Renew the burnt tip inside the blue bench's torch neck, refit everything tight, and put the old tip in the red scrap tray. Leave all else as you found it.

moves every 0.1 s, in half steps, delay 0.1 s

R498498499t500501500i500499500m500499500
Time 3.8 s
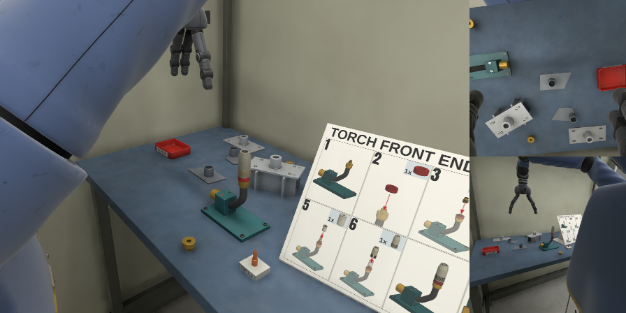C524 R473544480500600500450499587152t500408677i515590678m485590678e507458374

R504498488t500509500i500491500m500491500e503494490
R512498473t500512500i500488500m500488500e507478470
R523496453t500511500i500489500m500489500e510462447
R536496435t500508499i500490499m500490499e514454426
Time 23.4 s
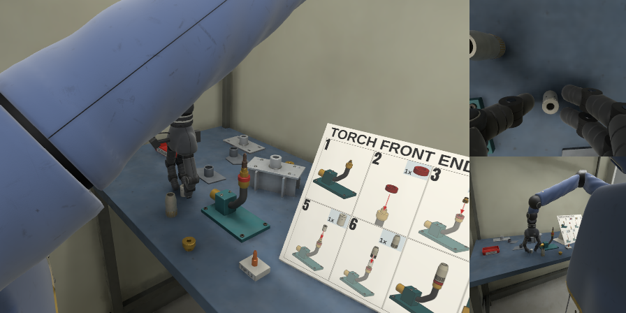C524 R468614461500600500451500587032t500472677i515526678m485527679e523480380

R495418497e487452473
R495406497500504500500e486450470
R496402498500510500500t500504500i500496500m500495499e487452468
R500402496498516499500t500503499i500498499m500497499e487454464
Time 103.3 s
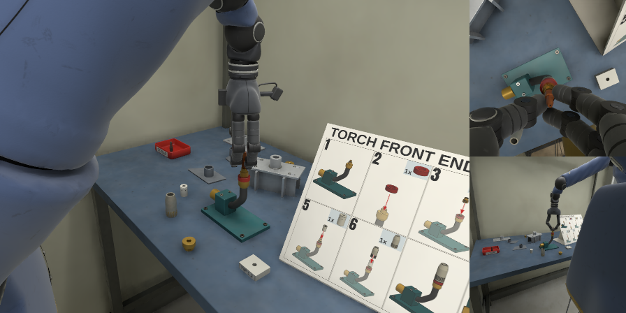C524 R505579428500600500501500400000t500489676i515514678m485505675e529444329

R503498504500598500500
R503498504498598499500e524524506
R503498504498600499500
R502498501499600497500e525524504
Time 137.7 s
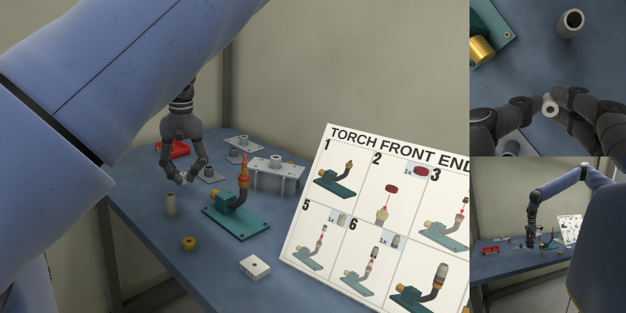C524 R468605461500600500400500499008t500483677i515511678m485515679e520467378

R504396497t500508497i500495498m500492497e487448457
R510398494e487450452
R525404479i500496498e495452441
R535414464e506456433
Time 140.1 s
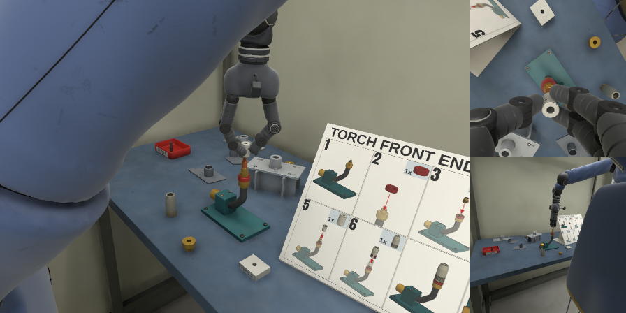C524 R508571427497600503400497500007t500484676i515511678m485515679e537450322

R497520501
R498518499
R500514500e504506505
R501510503
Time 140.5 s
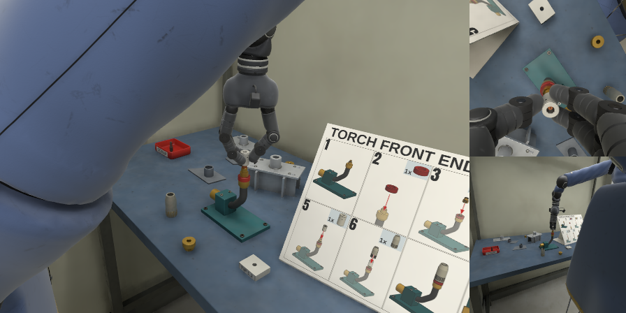C524 R508576427497600503400497500007t500484676i515511678m485515679e539452324

R495504504
R493502505m500490496
R491500500
R493500496t500507498
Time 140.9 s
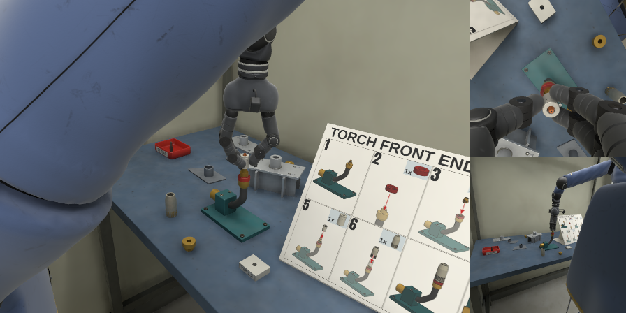C524 R508578427497600503400497500007t500484676i515511678m485515678e539452324

R497500496m500491497
R502500496
R502498501
R502498505
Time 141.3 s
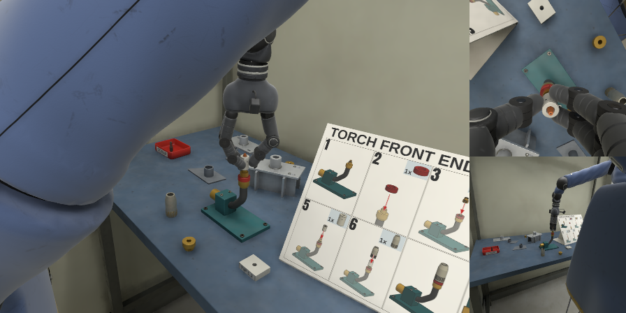C524 R508578426497600503400497500007t500484676i515511677m485515678e539453324

R496500507
R493500505
R491498500
R493498496
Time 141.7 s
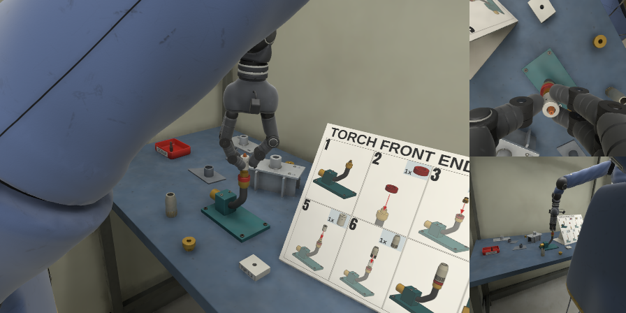C524 R508578427497600503400497500007t500484677i515511678m485515679e539453325

R496502498i500498500m500492497
R499506502m500491497
R499508502m500491496
R497506501t500508497i500497499
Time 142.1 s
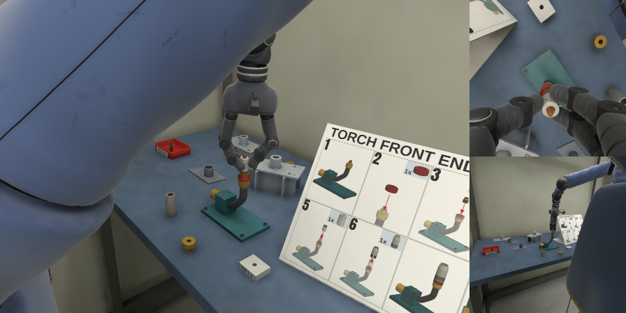C524 R508579427497600503400497500007t500484677i515511678m485515679e540453325

hold
R497500501
hold
hold
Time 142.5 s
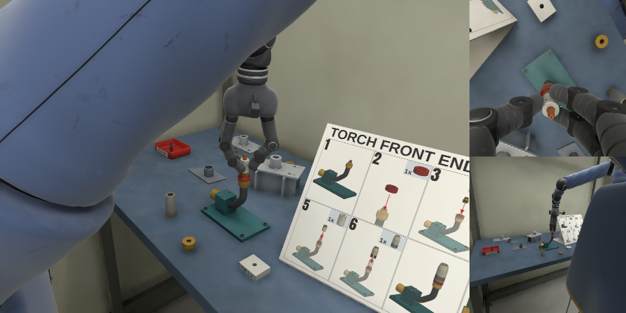C524 R508580427497600503400497500007t500484676i515511678m485515678e540454325

Rt500506497i500498499m500493497
Rt500502499i500499500m500498499
Rt500499500i500501500m500501500
Rt500498500i500502500m500502500
Rt500497500i500504500m500503500
Rt500496500i500505500m500504500
Rt500489500i500516500m500512500
Rt500491500i500514500m500509500
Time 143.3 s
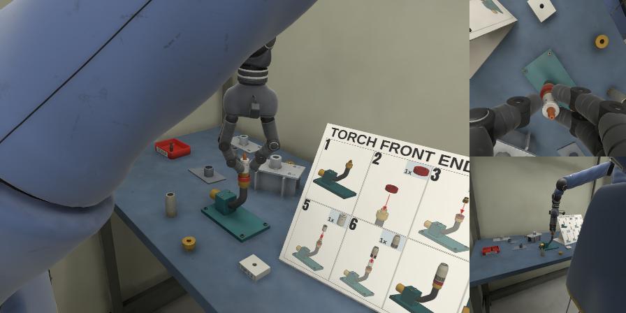C524 R508581427497600503400497500014t500481676i515514678m485519678e540454325

Ri500509500m500506500
Rm500501500
R496496500t500496500i500504500m500503500
R497484501t500494500i500506500m500505500
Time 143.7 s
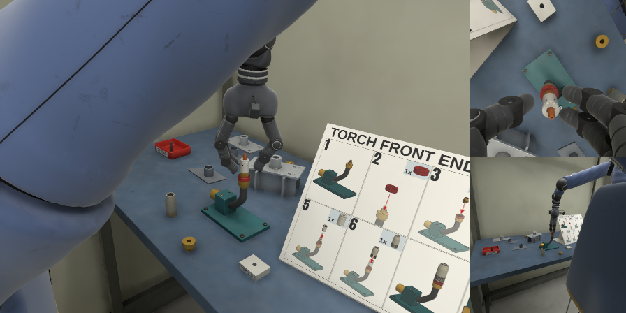C524 R508581427497600503400497500033t500472677i515527678m485527678e540454325

R497468501
R497450501e482476483
R493440501
R479450505498500499500
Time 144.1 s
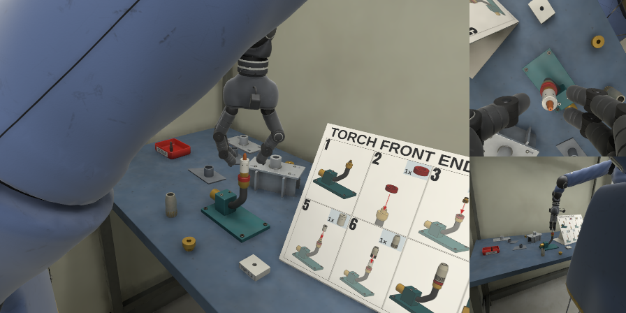C524 R508575427497600503400497500043t500466677i515532678m485532678e538451323

R463468510
R441484517498500499500
R423494521
R412498521498500499500e475490548
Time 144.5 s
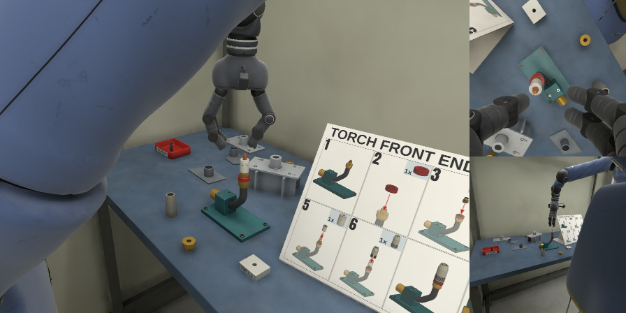C524 R501567428498600502400498500044t500466677i515532678m485532678e533447325

R405502522e469490554
R402508523499500497500
R406522523
R419540521
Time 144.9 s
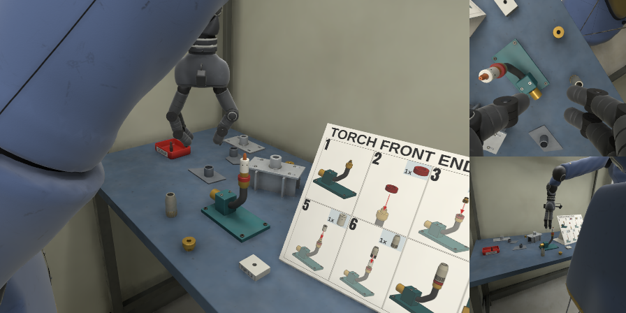C524 R481568433499600501400499500044t500466677i515533678m485532678e526444336

R430558517499500502500
R446576512e499536570
R464584508e503540563
R480582503500500500500
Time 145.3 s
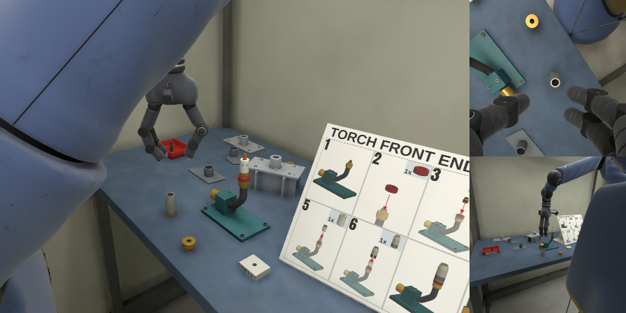C524 R465583437500600500400500500044t500466677i515533678m485532678e523451355

R491574500
R496556500
R498542499
R498520499
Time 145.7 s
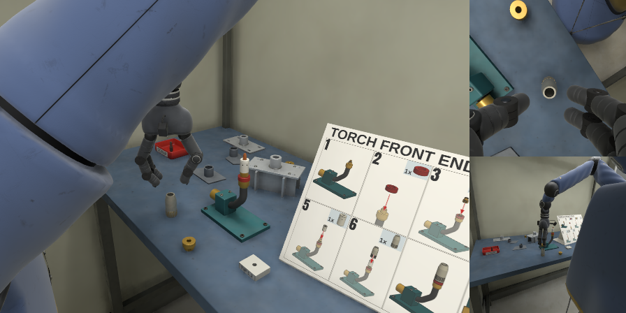C524 R464597437500600500400500500044t500466677i515533678m485532678e525458362

hold
hold
R497498501
R497502501
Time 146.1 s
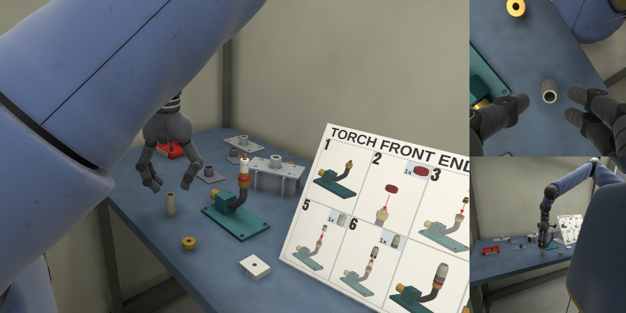C524 R464599437500600500400500500044t500466677i515533678m485532678e526460363

R495516502e498508512
R495534502e498516521
R495550502
R495558502
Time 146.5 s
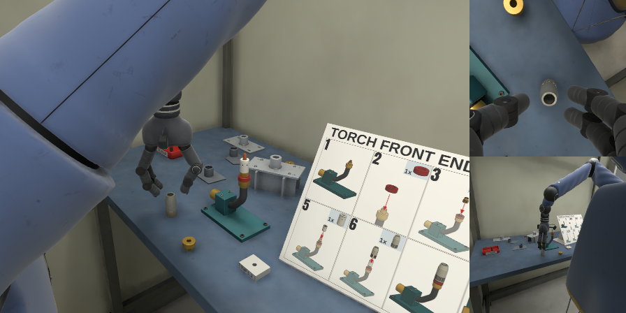C524 R463603437500600500400500500044t500466677i515533678m485532678e526461365

R497548501
R497534501501498498500
R496516498
hold
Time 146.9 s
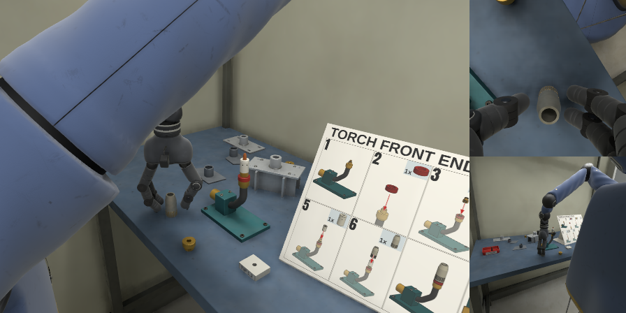C524 R463614437500600500400500500044t500466677i515533678m485532678e527468371

R497498501
Rt500504500i500496500m500495500
Rt500505500i500495500m500494500
Rt500505500i500495500
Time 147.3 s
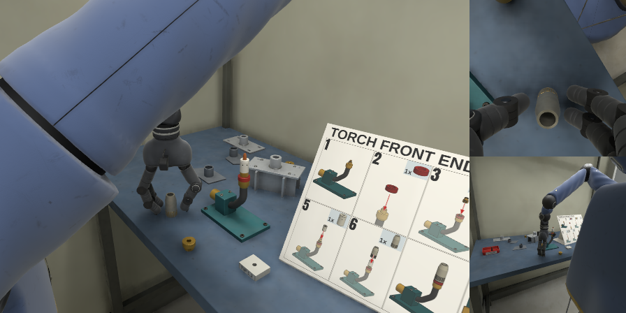C524 R463615437500600500400500499043t500467677i515532678m485531678e527468372

Rt500505500i500495500m500494500
Rt500505500i500495500m500494500
Rt500505500i500495500m500494500
Rt500505500i500495500m500494500
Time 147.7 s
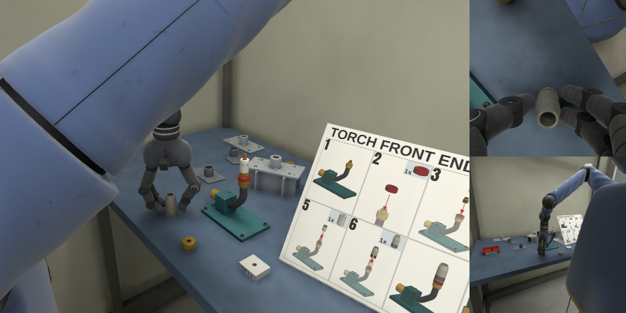C524 R463615437500600500400500499029t500473676i515526678m485524678e527468372

Rt500505500i500495500m500494500
Rt500499500i500495500m500494500
Ri500495500m500499499
Ri500495500
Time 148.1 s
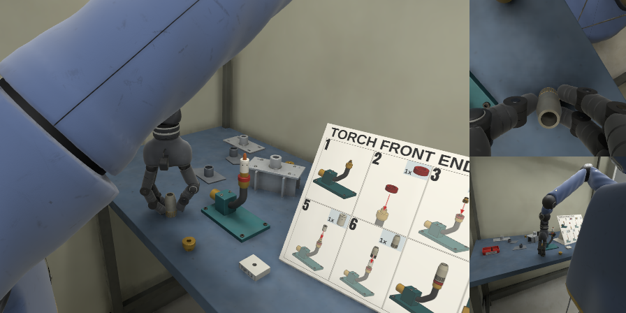C524 R463615437500600500400500499020t500476677i515519678m485518679e527468372

Ri500495500
Rt500501500i500499500m500499500
Rt500509497i500495498m500493498
Rt500514495i500492496m500490497
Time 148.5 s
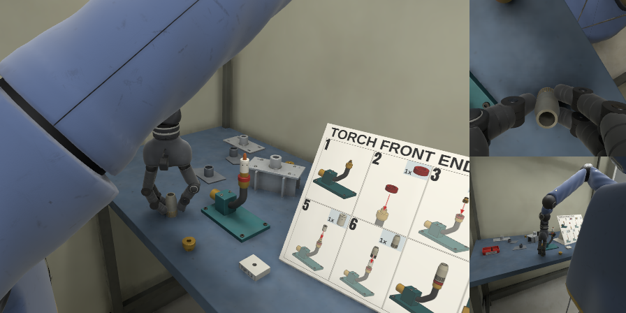C524 R463615437500600500400500499020t500475677i515516679m485518678e527468372

R498496499t500515494i500489495m500489496
R497482501t500516494i500488495m500487495
R497464501t500517493i500488495m500485494
R497444501i500487495e492466473
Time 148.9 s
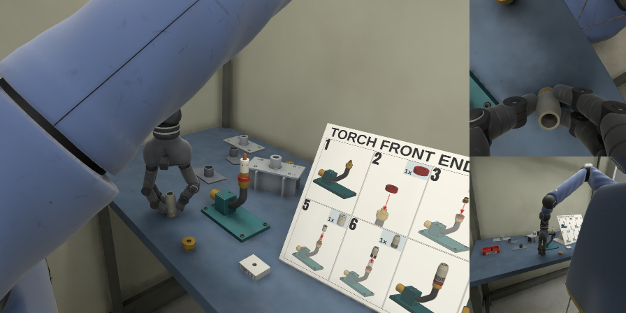C524 R463613437500600500400500499016t500478676i515515677m485517678e527468371

R497428501t500518493i500486495m500484494e487456464
R497414501t500520492i500484494m500482493e487452457
R497404501t500523490i500483492m500480491e487452452
R500400500t500524489i500482492m500479491e486452450
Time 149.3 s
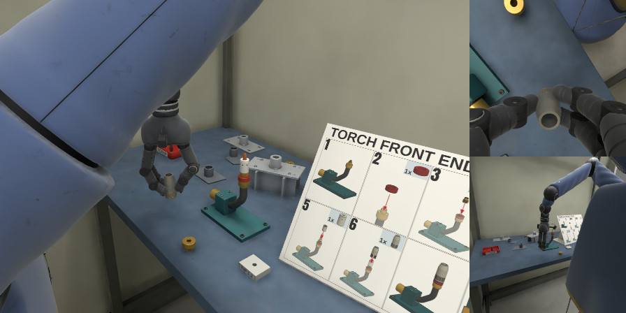C524 R463599437500600501400500499015t500478676i515514677m485516678e525459363

R507402499e485452447
R520406497e490456443
R533410493e494462438
R554424488e503472434
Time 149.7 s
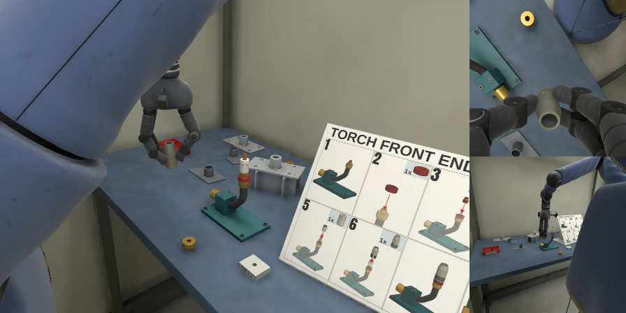C524 R465578437500600501400500499014t500478675i515514677m485516678e522448351

R570442483e511482436
R580462481e519492442
R589478481e522496446
R590492480e523504453
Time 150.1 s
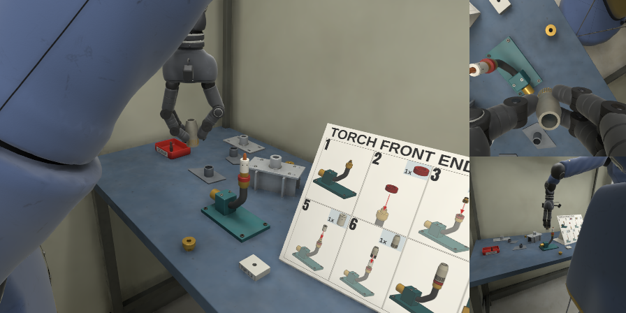C524 R480565433500600501400500499014t500478675i515514677m485516678e525443336

R588496479e523506456
R578498480e520506463
R565498484
R547500489
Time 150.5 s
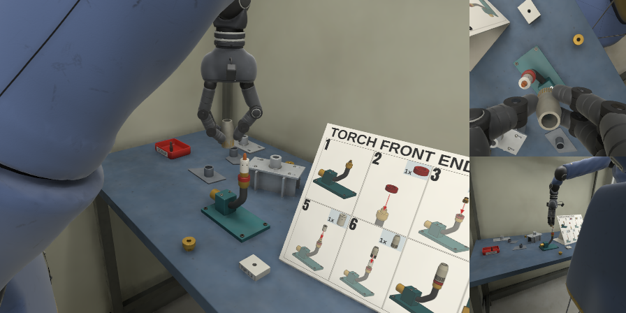C524 R499564429499600500400499499014t500478675i515514677m485516678e530444326

R528504494
R512502499
hold
R496498498
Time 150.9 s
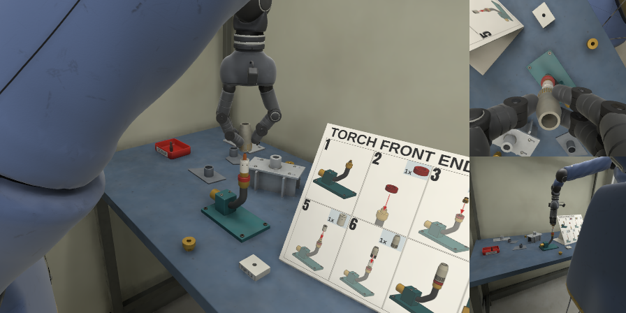C524 R507565427500600500400500499014t500478675i515514677m485516678e532445323

R496498498
R497498501500502500500
R498504499503502504500
R497514496503500506500
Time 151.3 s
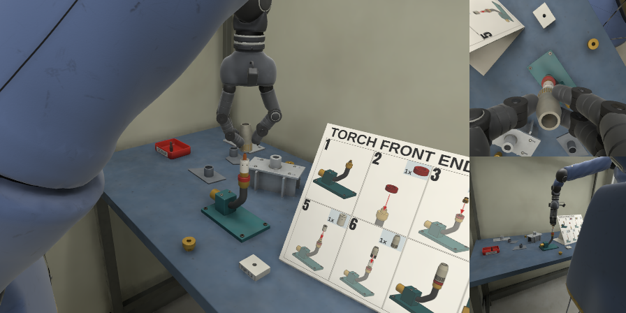C524 R507565427500600500400500500014t500478675i515514677m485516678e532445323

R497520496
R497524501
R495526502502500501500e512516507
R495528502
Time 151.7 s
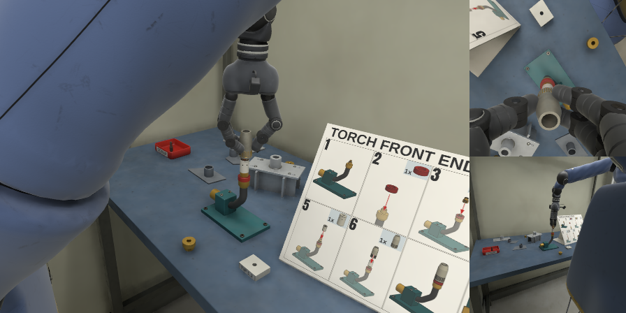C524 R508570427497600502400497500014t500478675i515514677m485516678e536449322

R496530498500500500500
R500528500
R497522501
R496520500
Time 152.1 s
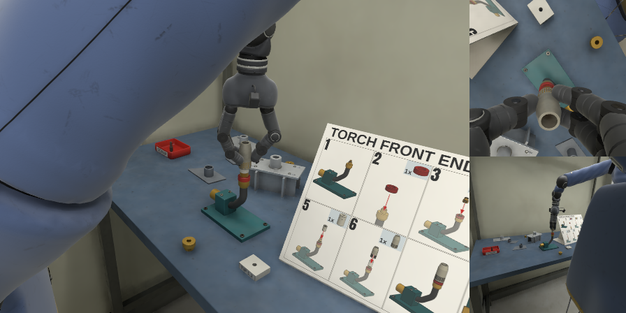C524 R508576427497600502400497500014t500478675i515514677m485516677e538452324

R496516500
R497514501t500523490i500484493m500478490
R498514499
R498518499
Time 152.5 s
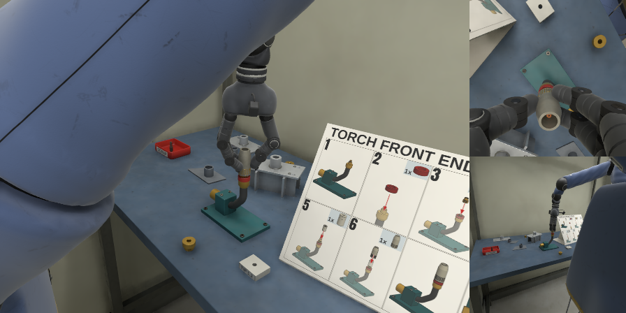C524 R507580427497600502400497500014t500479675i515514677m485516677e540454325

R497520501e504508509
R497520501
Rt500524490i500483493m500480493
hold
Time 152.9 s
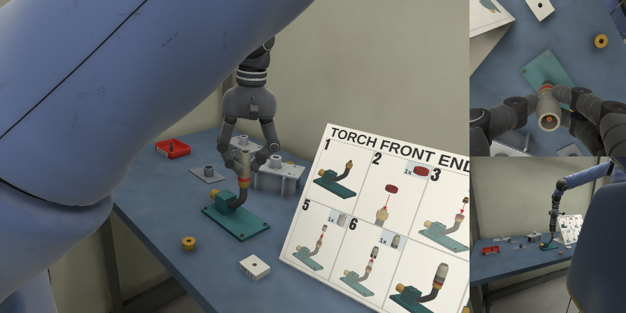C524 R507581427497600503400497500014t500479675i515514676m485516677e540454326

hold
R498504499
R496494498
R496492498
R496492498
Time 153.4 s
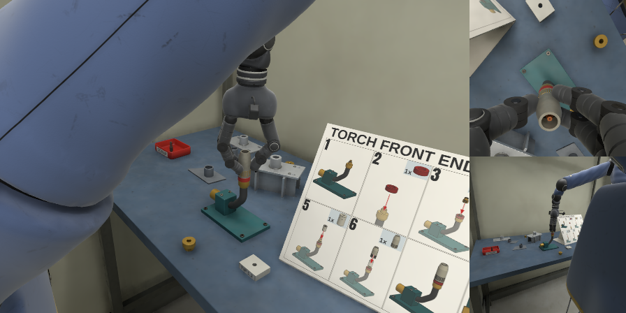C524 R507581427497600502400497500014t500479675i515514677m485517678e540454326

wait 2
R496494500t500512495i500491496m500489496
Rt500501500i500499500m500499500
R498482499t500499500i500502500m500501500
R498466499t500498500i500503500m500503500
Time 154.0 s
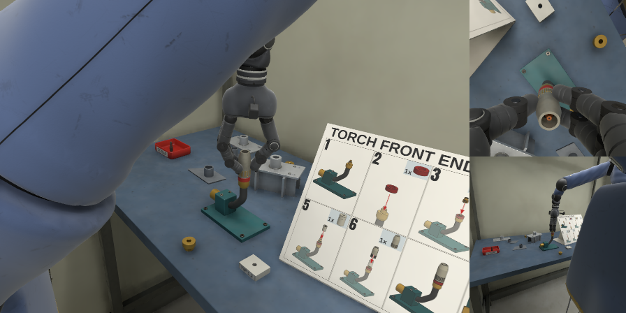C524 R507581427497600502400497500016t500478676i515514677m485517678e540454325

R497446501499500497500t500497499i500503499m500503499
R497432501t500493500i500511500m500509499e469464486
R494420499496500498500t500484500i500519500m500517499e463458480
R488410496t500477501i500525501m500523500e462458478
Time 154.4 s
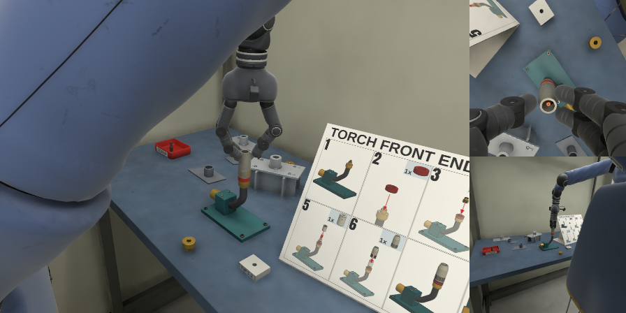C524 R507571426498600502400498500024t500474676i515519677m485522678e536449322

R479410489499500497500t500477501i500525501m500523500e462460473
R471414482499500497500t500486500e461460471
R465426477496500498500e465466472
R462438478e470472475
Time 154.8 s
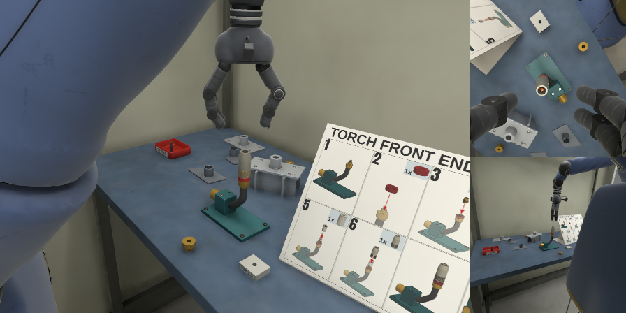C524 R504552424499600502400499500075t500449677i515547678m485547678e527439315

R468456483498500499500
R475468487i500501500
R486482493498500499500
hold
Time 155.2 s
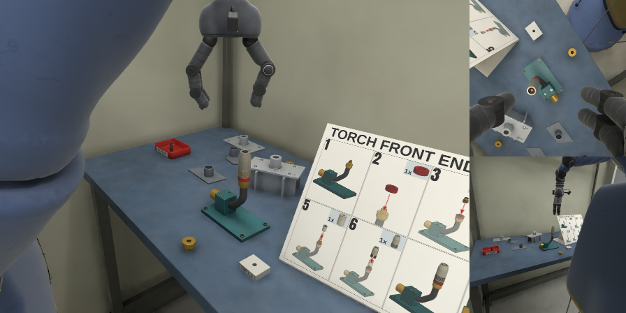C524 R498542419500600501400500500080t500448676i515550678m485550678e522434310

hold
hold
hold
R496498500
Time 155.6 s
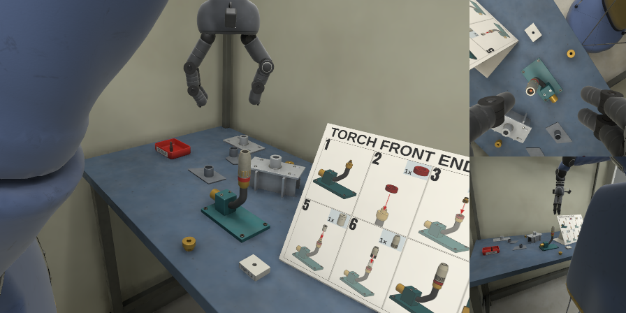C524 R497541419500600500400500500080t500448676i515550678m485550678e521434310

hold
hold
hold
hold
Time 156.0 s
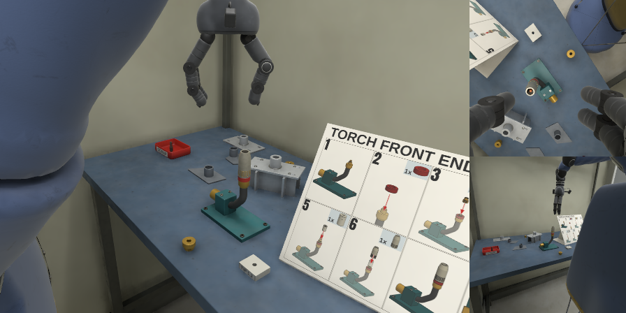C524 R497541419500600500400500500080t500448676i515550678m485550678e521434310

hold
hold
hold
hold
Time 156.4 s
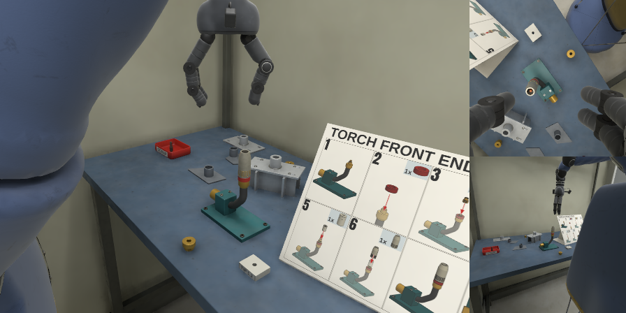C524 R497541419500600500400500500080t500448676i515550678m485550678e521434310

done
